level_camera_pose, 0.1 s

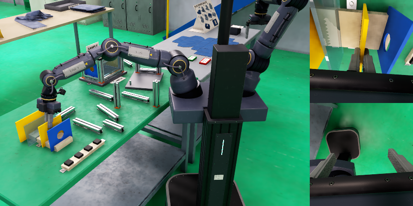R 591 536 1762, 0 100 0, 100 0 5, 110. L -495 789 1210, -11 98 -18, 84 0 -54, 6. Base. Camera 888, 0 49 87, 100 0 0
R648634690500600500600500505110 L376697552489598482584500446006 B500500500

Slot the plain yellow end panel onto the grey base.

L376697552489598482584500446000
